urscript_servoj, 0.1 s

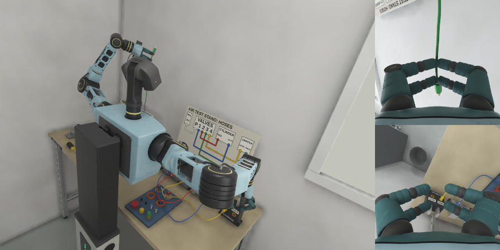R joints 57 122 -66 132 -81 76 73, 270 -449 221, 0 0 -100, -50 87 0, 22, tips 19 -19 109, 19 19 109, -19 19 109, -19 -19 109. L joints 149 82 -82 105 110 -78 -78, 404 320 695, 86 -41 -30, 43 90 0, 0, tips 19 6 110, 19 -8 110, -19 -7 110, -19 7 109. Torso joints 828. Base. Camera -439 -681 856, 72 57 -39, 66 -73 15
servoj([1.0021, 2.1232, -1.1526, 2.2951, -1.4080, 1.3234, 1.2657]) # right
rq_move(205) # right
set_thumb([0.019, -0.019, 0.109]) # right
set_index([0.019, 0.019, 0.109]) # right
set_middle([-0.019, 0.019, 0.109]) # right
set_ring([-0.019, -0.019, 0.109]) # right
servoj([2.6010, 1.4346, -1.4337, 1.8374, 1.9262, -1.3556, -1.3643]) # left
rq_move(255) # left
set_thumb([0.019, 0.006, 0.110]) # left
set_index([0.019, -0.008, 0.110]) # left
set_middle([-0.019, -0.007, 0.110]) # left
set_ring([-0.019, 0.007, 0.109]) # left
set_torso([0.828])
set_base([0.000, 0.000, 0.0000])

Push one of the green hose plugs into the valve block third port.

rq_move(204) # right
set_index([0.019, 0.020, 0.109]) # right
servoj([2.6059, 1.4782, -1.3832, 1.8181, 2.1268, -1.4131, -1.4861]) # left
rq_move(254) # left
set_thumb([0.019, 0.002, 0.107]) # left
set_index([0.019, -0.002, 0.106]) # left
set_middle([-0.019, -0.002, 0.106]) # left
set_ring([-0.019, 0.003, 0.107]) # left
set_base([0.000, 0.000, 0.0003])
